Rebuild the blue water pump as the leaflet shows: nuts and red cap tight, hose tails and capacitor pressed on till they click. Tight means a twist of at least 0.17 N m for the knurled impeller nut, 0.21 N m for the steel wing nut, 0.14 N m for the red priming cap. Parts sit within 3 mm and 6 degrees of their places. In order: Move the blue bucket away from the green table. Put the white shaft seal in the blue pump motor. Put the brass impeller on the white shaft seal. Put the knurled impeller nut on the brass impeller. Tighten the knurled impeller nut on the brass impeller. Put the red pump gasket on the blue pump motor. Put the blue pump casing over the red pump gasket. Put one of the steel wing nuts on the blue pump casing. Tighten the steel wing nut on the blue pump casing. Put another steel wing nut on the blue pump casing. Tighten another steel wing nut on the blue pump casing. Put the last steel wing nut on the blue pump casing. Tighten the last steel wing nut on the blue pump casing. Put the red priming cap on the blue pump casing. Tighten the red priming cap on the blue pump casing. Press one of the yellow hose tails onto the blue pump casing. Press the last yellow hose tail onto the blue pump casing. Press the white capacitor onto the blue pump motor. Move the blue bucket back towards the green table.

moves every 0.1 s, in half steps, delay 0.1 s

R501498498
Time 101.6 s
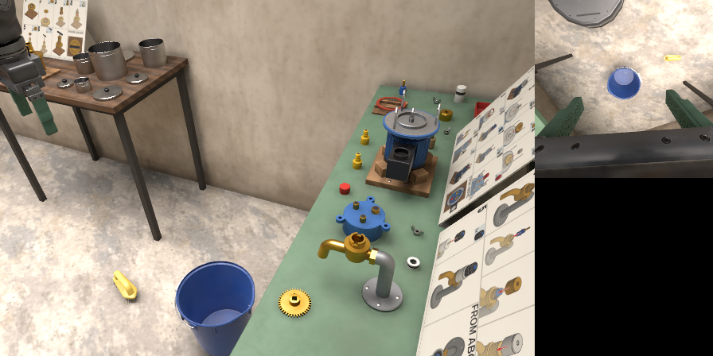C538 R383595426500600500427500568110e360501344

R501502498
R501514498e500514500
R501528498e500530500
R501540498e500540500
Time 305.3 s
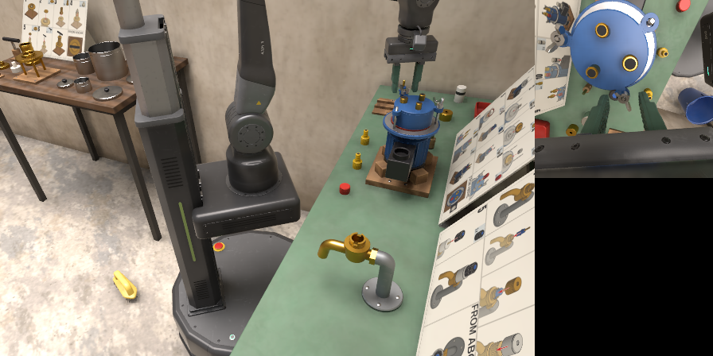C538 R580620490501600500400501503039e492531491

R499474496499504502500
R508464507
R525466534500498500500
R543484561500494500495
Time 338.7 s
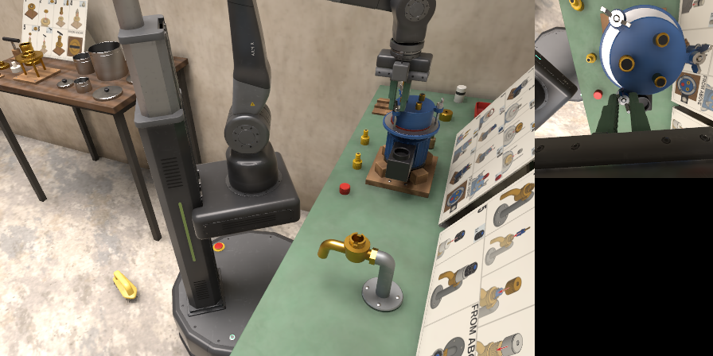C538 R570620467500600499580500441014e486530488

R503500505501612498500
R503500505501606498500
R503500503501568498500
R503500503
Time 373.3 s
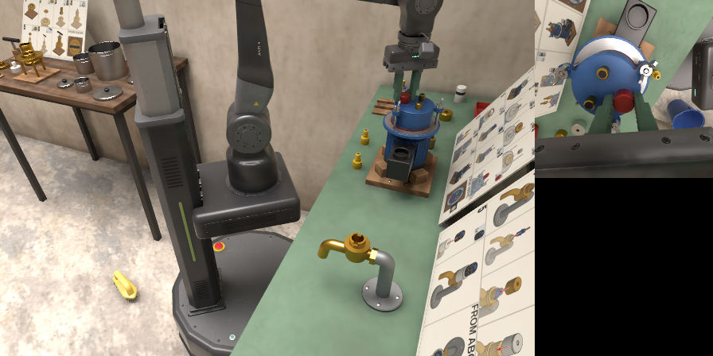C538 R577620478500600500400500505026e490531489

R496498499500616500500
R496498499500618500500
R496498499500618500500
R496498499500618500500
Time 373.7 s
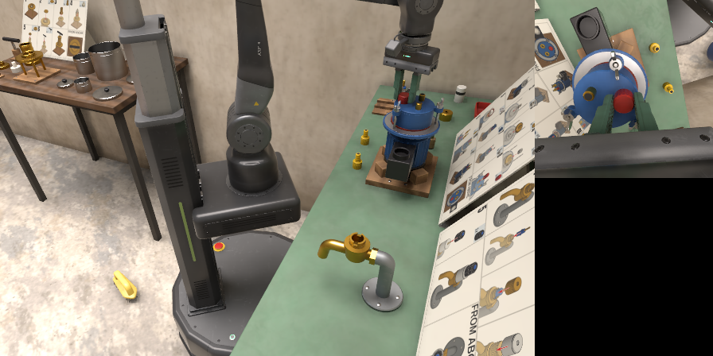C538 R577620478500600500438500579026e490531489

R496498499500618500500
R496498499500620500500
R496498501500620500500
R496498501500618500500
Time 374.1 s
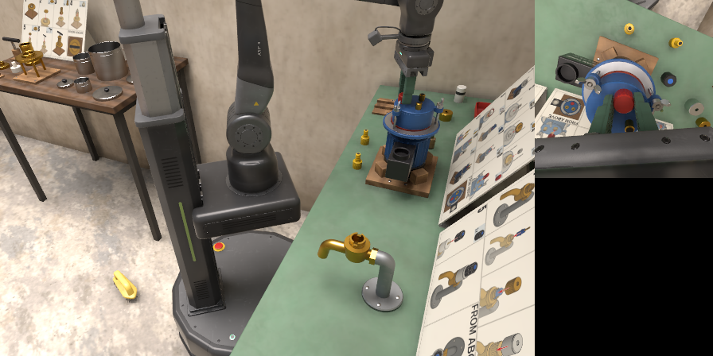C538 R577620478500600500522500598026e490531489

R496498501500618500500
R496498501500618500500
R496498501500618500500
R496498501499614502500
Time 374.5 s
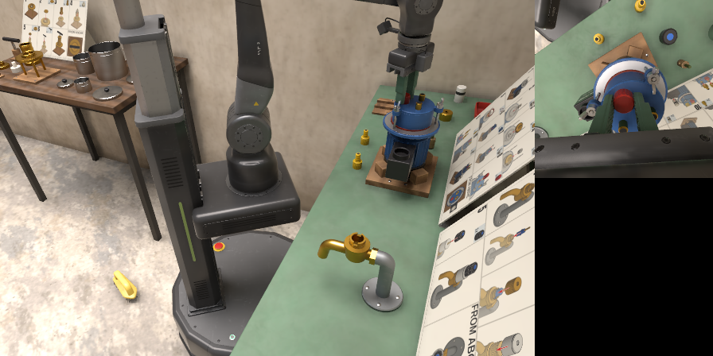C538 R577620477501600500589499547026e490531489

R496498501499590502500
R496498501500566500500
R496498499500554500500
R496498499500550500500
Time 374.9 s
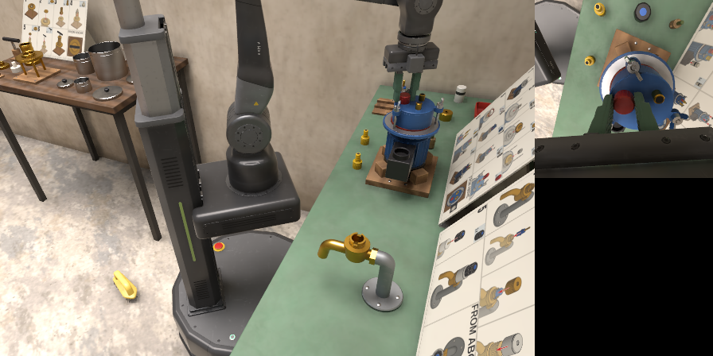C538 R577620478500600500600500495027e490531489

R496498499500538500500
R496498499500526500500
R496498499500520500500
R496498499500520500500
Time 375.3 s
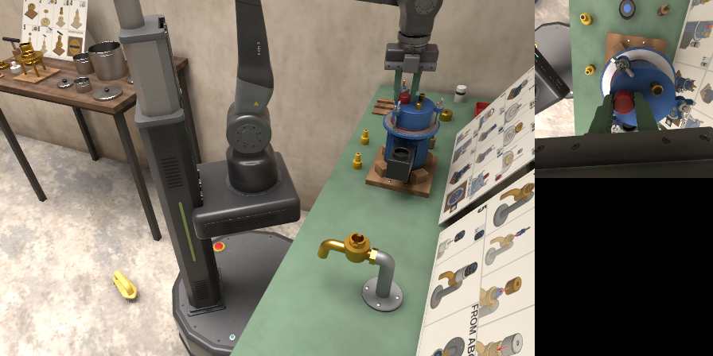C538 R577620478500600500597500475026e490531489

R496500499500520500500
R498500499499520502500
R497500501499520502500
R497498501500520500500
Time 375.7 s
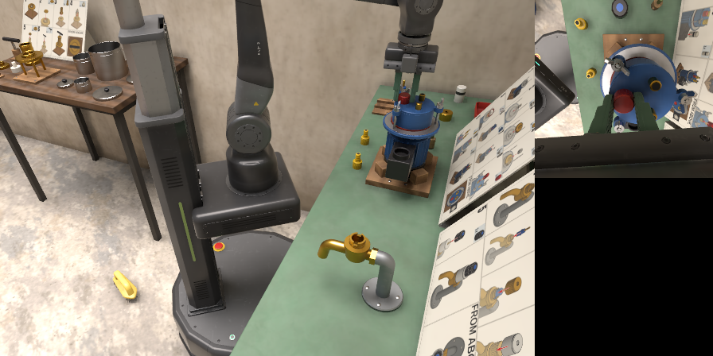C538 R577620478500600500593500463027e491531489

R497498501500518500500
R498498499500518500500
R498498499500518500500
R498498499500520500500
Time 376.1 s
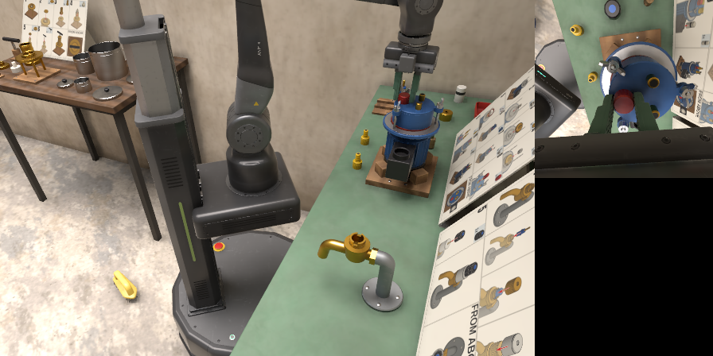C538 R577620478500600500587500452026e490531489

R497498501500532500500
R497498501500544500500
R497498501500548500500
R497498501500548500500
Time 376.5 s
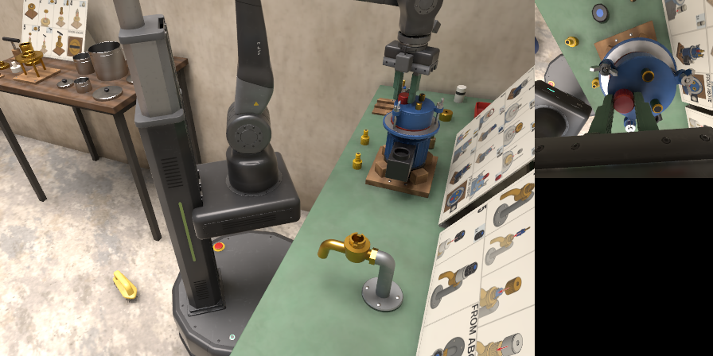C538 R577620478500600500571500430027e490531489

R497498501500530500500
R497500501500512500500
hold
hold
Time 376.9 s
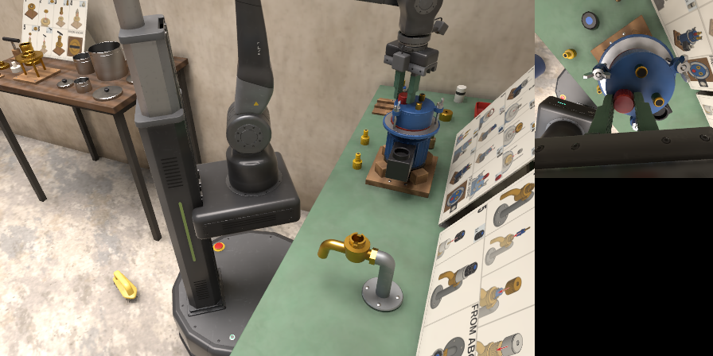C538 R577620478500600500561500421026e490531489

R497500501500502500514
R497500501500502500509
hold
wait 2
R498498499500500500500
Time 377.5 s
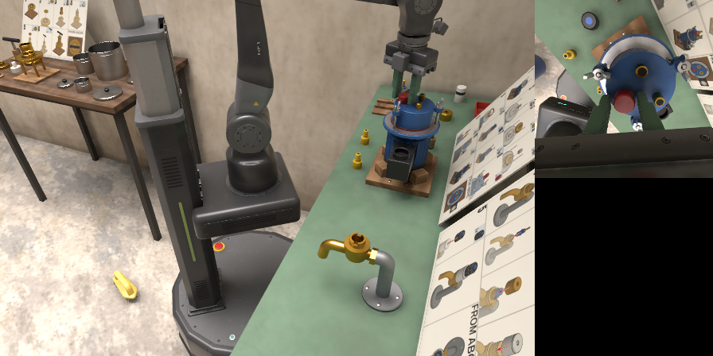C538 R577620478500600500560500420035e490531489

R500496500
R500482500
R498464499500498500500
R494438500498490499500
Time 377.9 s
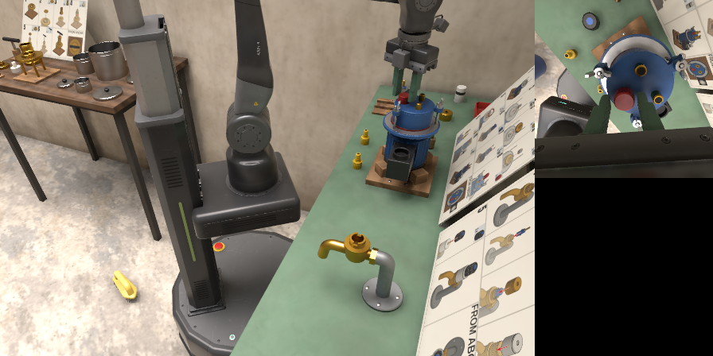C538 R577616478500600500561500421035e489531489

R482422504499478497500
R451430515495454496500
R420456524491430495500
R416512524487418494500
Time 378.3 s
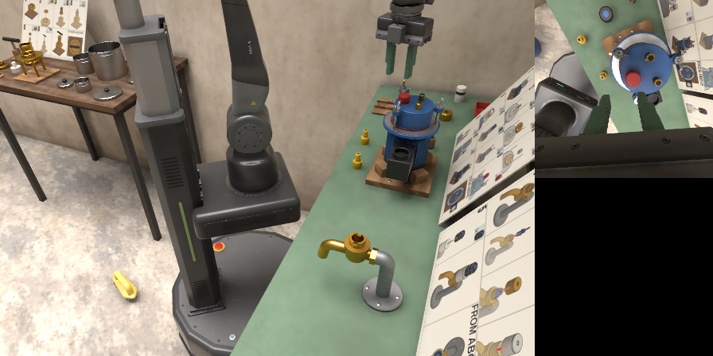C538 R567602481504600496583495445035e474531488

R429564516487416496500
R453596509485416499500
R472608503484416499500
R485614501483416501500
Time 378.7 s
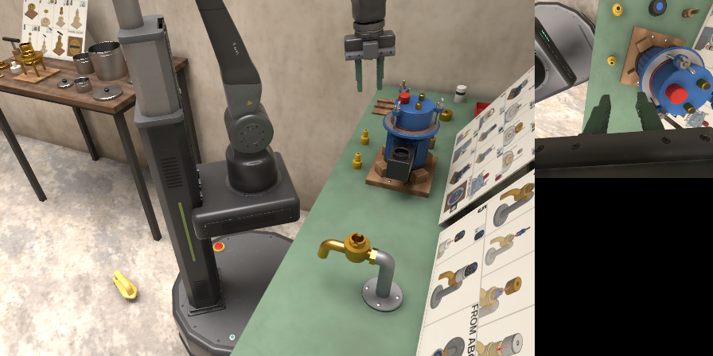C538 R556621483511599489599490506035e463532484

R492616499483416501500
R496614499480422502500
R497604497480430502500
R498586499487448502500
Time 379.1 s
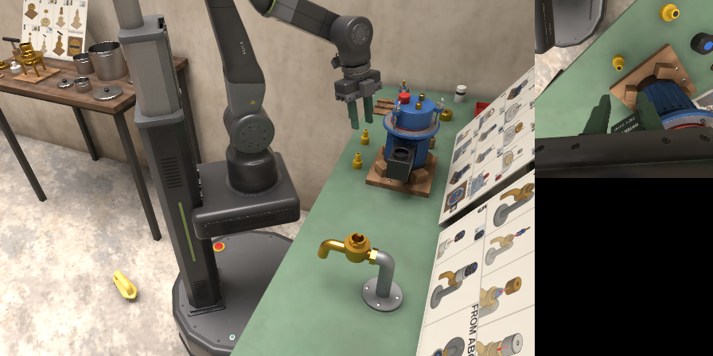C538 R554645482517597483579497561035e473531487

R500568500491466501500
R500548500496482501500
R500530500
R500514500
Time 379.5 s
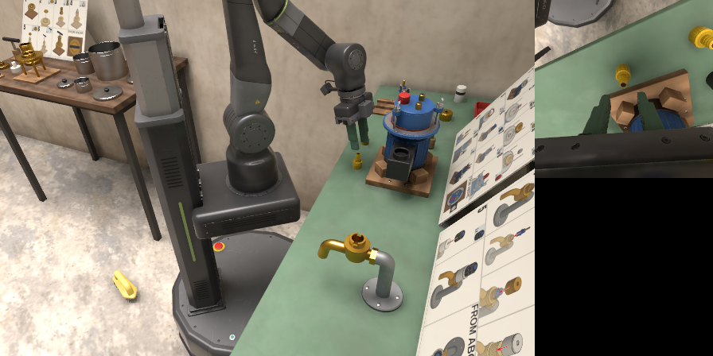C538 R554656483519597482568500574035e483530490

hold
R500500500
hold
R500502500
R500510500
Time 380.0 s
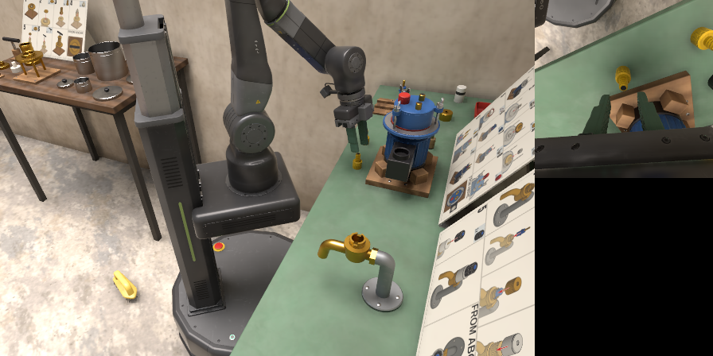C538 R554657483519597483568500573035e484530490

R498522499
R497532501
R497536501
R499532502
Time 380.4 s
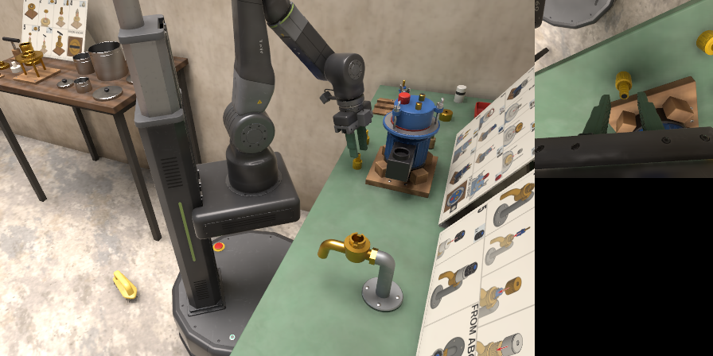C538 R554663483519597482568500573035e492531492

R499524502
R500512500
hold
hold
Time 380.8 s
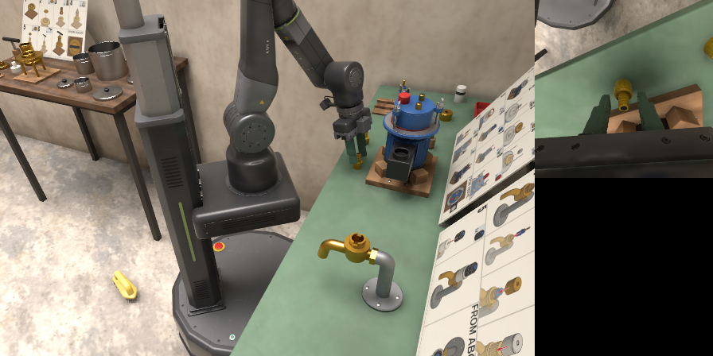C538 R554667483519597482568500573035e496532494

R497498501500500500465
hold
R500500500
hold
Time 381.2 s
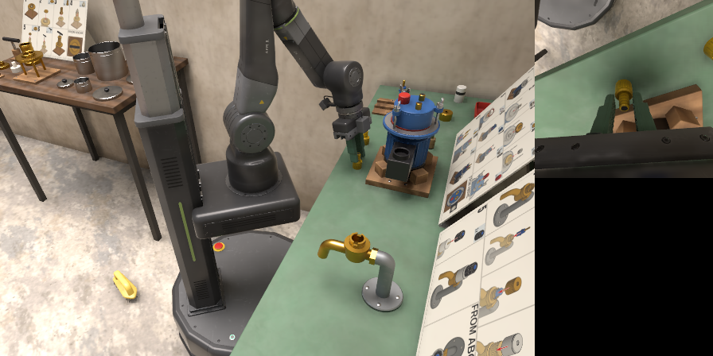C538 R554666483519597482568500573012e496532493

hold
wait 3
R500484500
R502464501
R502440501
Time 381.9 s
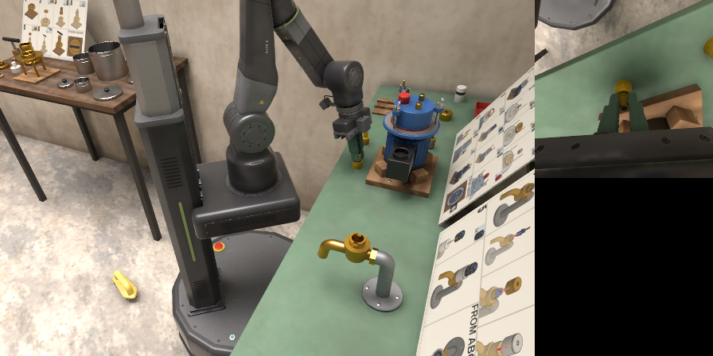C538 R554664483519597482568500573012e491531492

R503420499
R505398497500506500500
R508384496500512500500
R508380496500516500500
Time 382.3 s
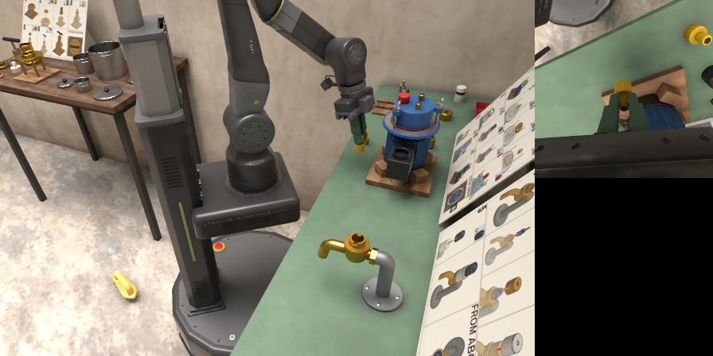C538 R555645483519597482570499572012e471531486

R509382492499518502500
R514382490499518502500
R523384489498520499500
R533388484498520499500
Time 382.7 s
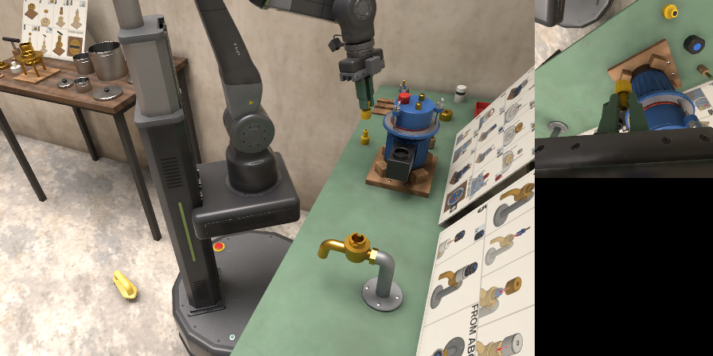C538 R557619481516597480578499562012e461532483

R547392478499520502500
R568410468499518502500
R585436461498518499500
R587478460498518499500
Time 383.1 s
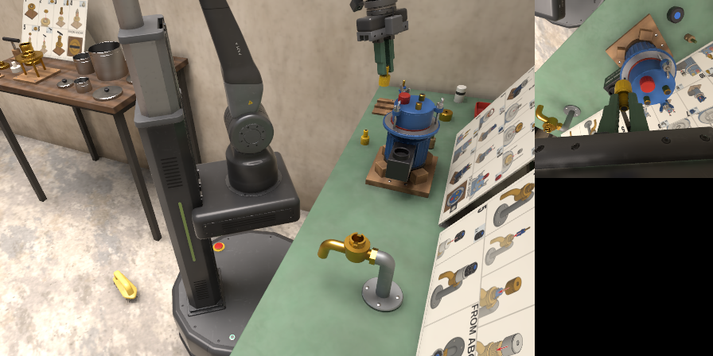C538 R569598475513597478586500551012e472531487

R579514465498514499500
R554542478498508499500
R525552489498504499500
R508546496
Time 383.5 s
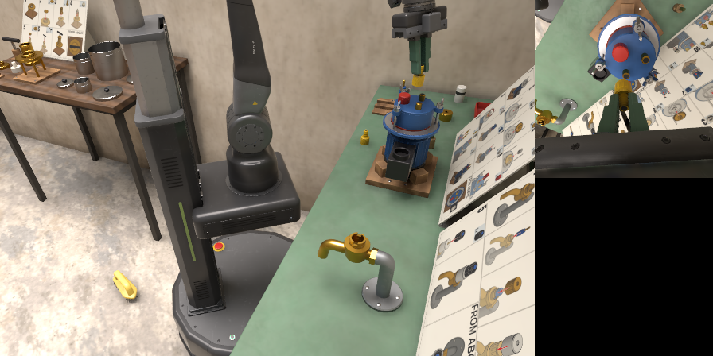C538 R583602469510597477590501543012e486531489

R501532498
R500516500
R498504499
hold
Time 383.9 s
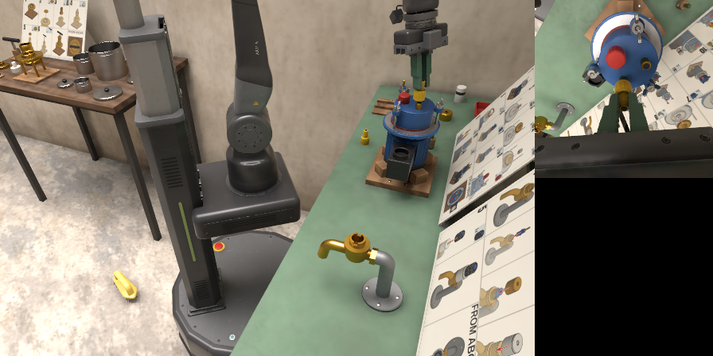C538 R583608469511597476590500543012e487531489

hold
R501502498
R501506496
R499510496
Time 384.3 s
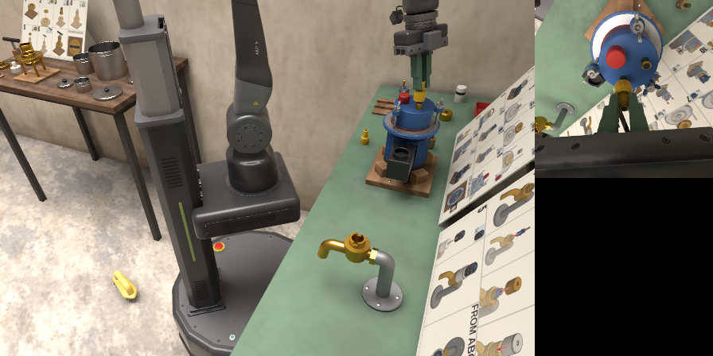C538 R583609468511597476590500543012e488531489

R499510497
R498510499501502498500
R498512499
R497512501500500500500
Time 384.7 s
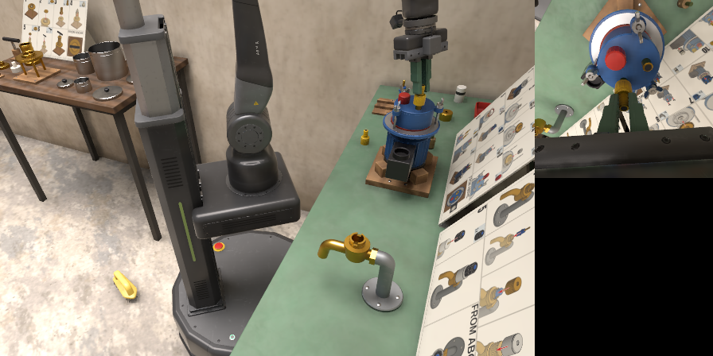C538 R583611468512596477591499542012e488531489

R497512501
R500512500
R500512500
R498510499
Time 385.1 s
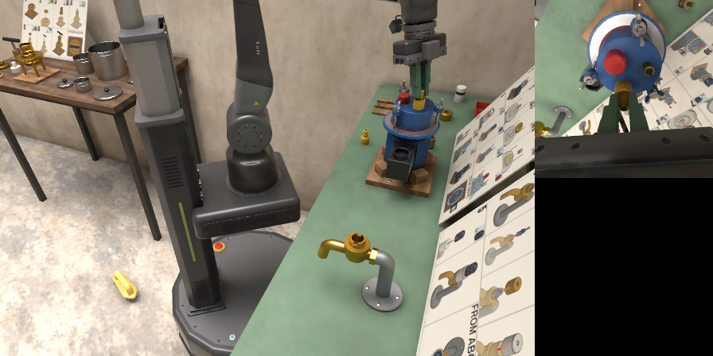C538 R583614468511597476591500542012e489531490

R498508499
R498508499
R496510499
R496504499
R496500501
hold
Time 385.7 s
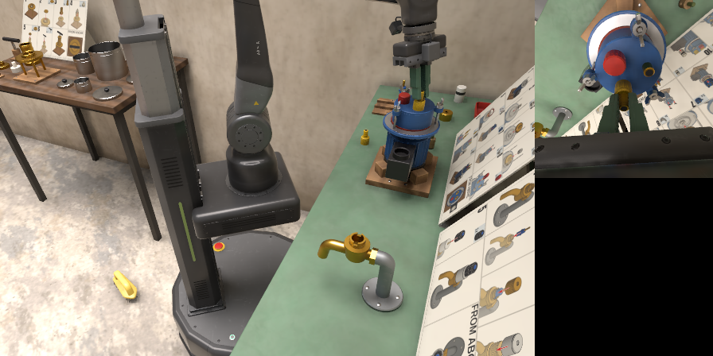C538 R583614468511597477591500542012e489531490

hold
R498498499500500500500
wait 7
R498500499500500500515
hold
hold
hold
hold
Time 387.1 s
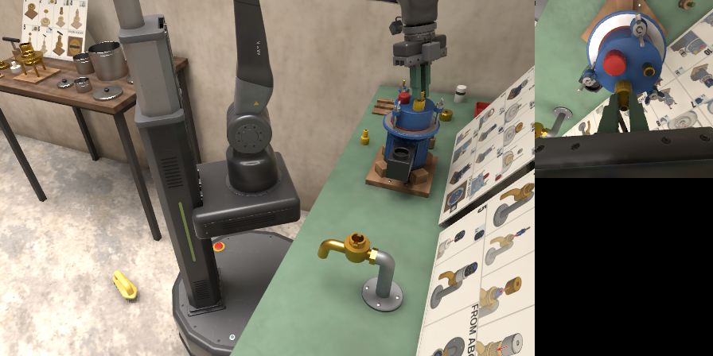C538 R583614468511597477591500542020e489531489

hold
R499494502
R499480502
R496468507
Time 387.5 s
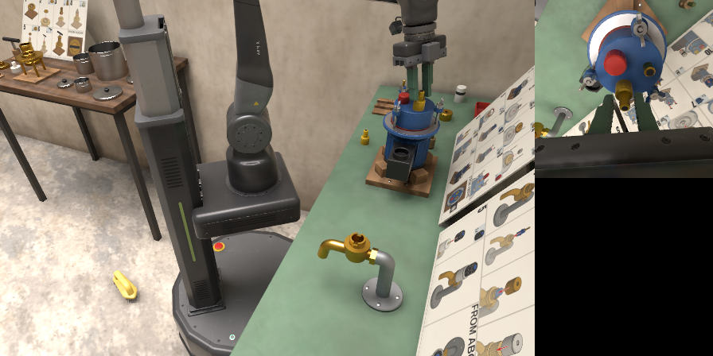C538 R583613468511597477591500542027e488531489

R485466531502502501500
R471474560504508499500
R459486592509518499500
R450500610513526500509
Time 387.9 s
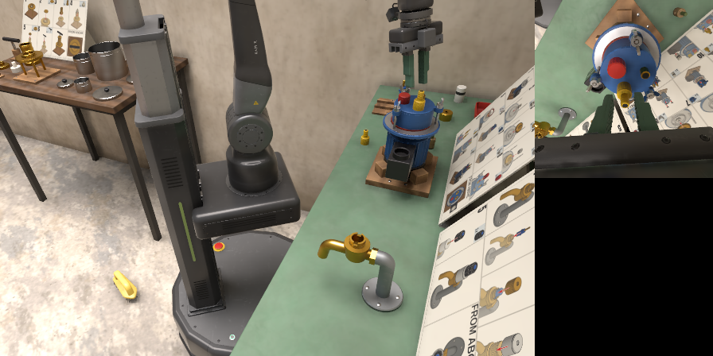C538 R579607477511597478592498538027e482530489

R450520612515532501500
R454540607516534501500
R463570591516534501500
R471596573516534501500
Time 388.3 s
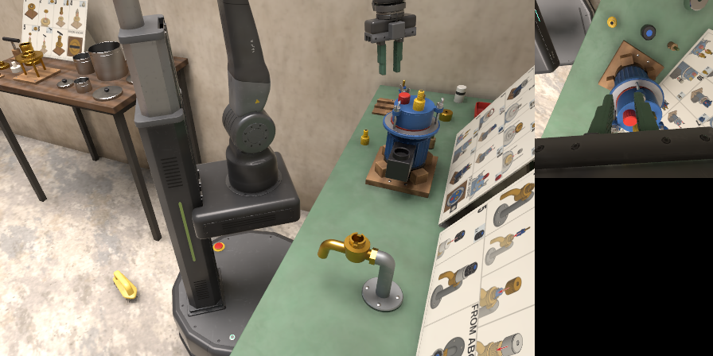C538 R569613501507599486599495515032e480530488

R478614554516536503500
R483618539515536505500
R490612524513532504500
R494600513512526502500
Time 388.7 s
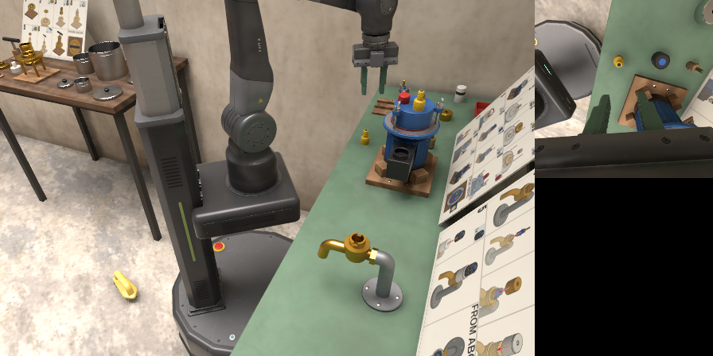C538 R565637511502600495599498489036e489531493

R496584505508516501500
R497566501504508501500
R499548502502504501500
R499532502
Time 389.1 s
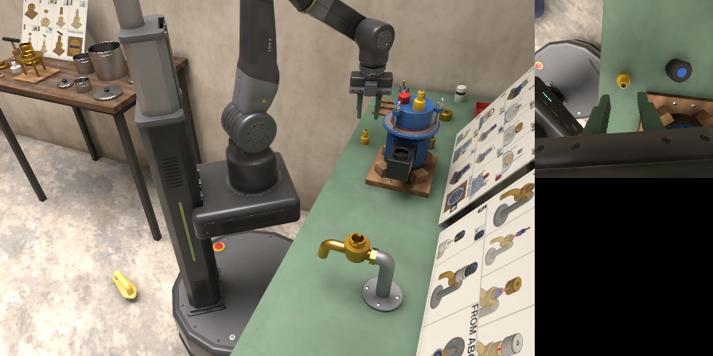C538 R565654512500600500598500478036e499532498

hold
R500502500
hold
R498500499
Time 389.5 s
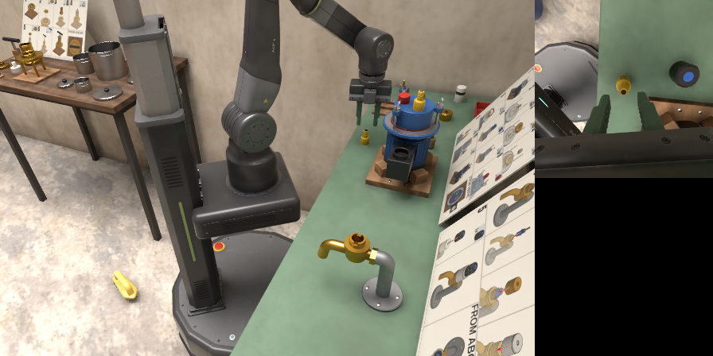C538 R565657513500600500598500478036e500533499

R498502499
R499514502
R499526502
R499536502
R497538501
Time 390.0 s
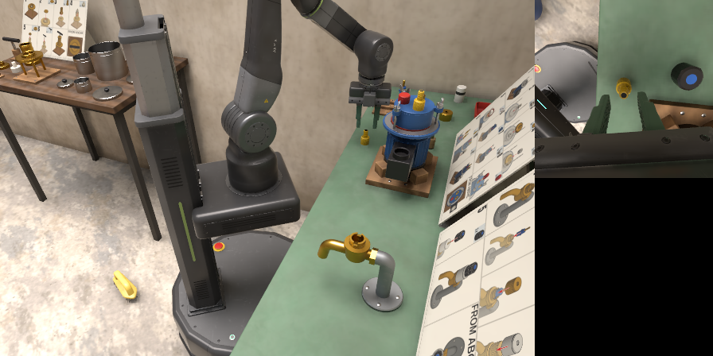C538 R565661513500600500598500478036e504534501

R497530501
R498520499
hold
hold
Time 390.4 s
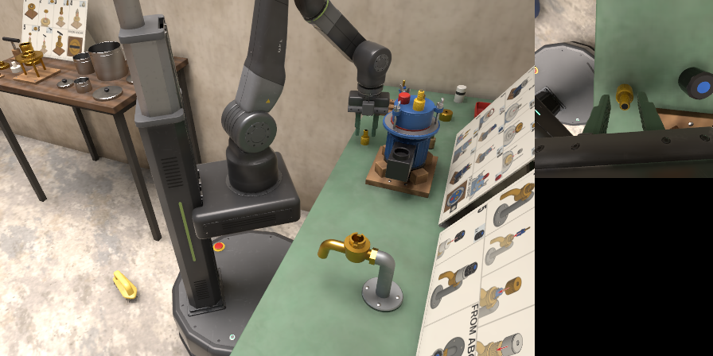C538 R564667513500600500598500478036e508535503

R500500500500500500464
R500500500
hold
hold
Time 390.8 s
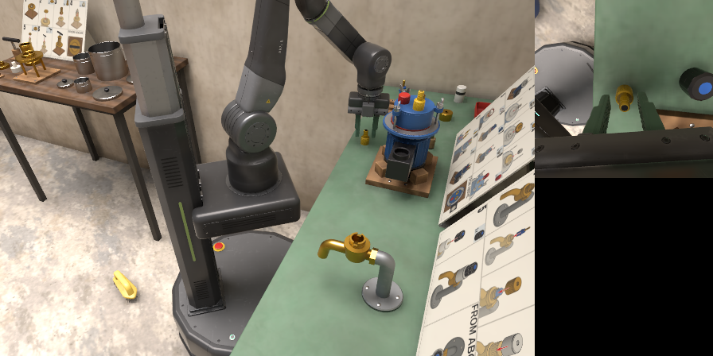C538 R564667513500600500598500478036e509535503

hold
hold
hold
hold
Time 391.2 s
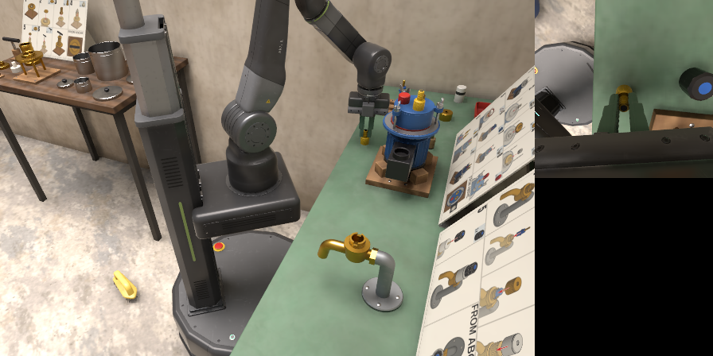C538 R564667513500600500598500478012e509535503

R500482500
R500462500
R501434498
R501410496
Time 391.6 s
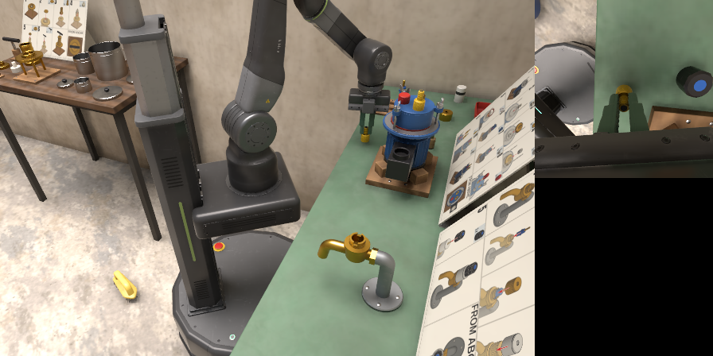C538 R564662513500600500598500478012e502533500

R501388496
R503376497
R507374492
R510378482499502502500
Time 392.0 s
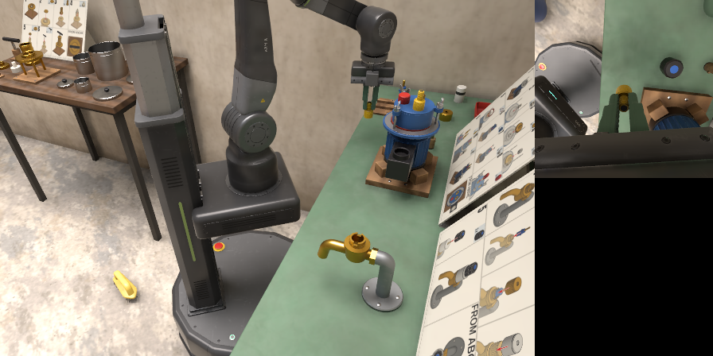C538 R565637513501600500598499478012e487531492

R517380474499510502500
R523384468500520500500
R532392456500534500500
R539402441500548500500
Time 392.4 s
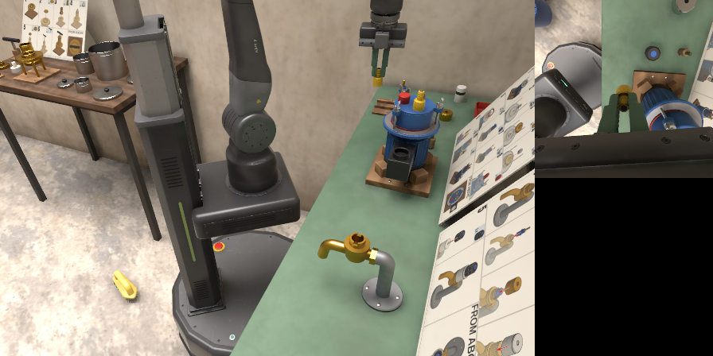C538 R569611507501600501595500468012e481530489

R553424425497556501500
R563448412497554501500
R566482410500540500500
R559512419500524500500
